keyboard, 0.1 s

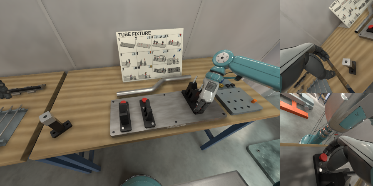R 291 426 292, 0 100 1, -57 0 -82, 33, tips 14 23 124, 21 71 126, 4 71 125. L -409 240 175, 0 100 0, 0 0 -100, 47, tips 15 -16 125, 24 -77 126, 6 -78 125. Base. Camera 1338, 0 75 67, 100 0 0

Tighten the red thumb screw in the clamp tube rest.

-
